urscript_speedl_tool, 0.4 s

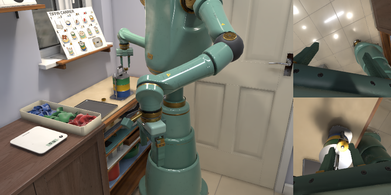R -158 499 1712, 0 100 0, 100 0 9, 35. L 2 480 677, 0 100 0, -41 0 91, 110. Base. Camera 1489, -1 40 92, 100 3 0

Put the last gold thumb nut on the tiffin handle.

speedl(in_tool([-0.037, -0.077, -0.020, 0.01, 0.01, -1.11]), a=5) # right
rq_move(139) # right
speedl(in_tool([0.000, 0.000, 0.000, 0.00, 0.00, 0.00]), a=5) # left
rq_move(0) # left
set_base([0.000, 0.000, 0.000])
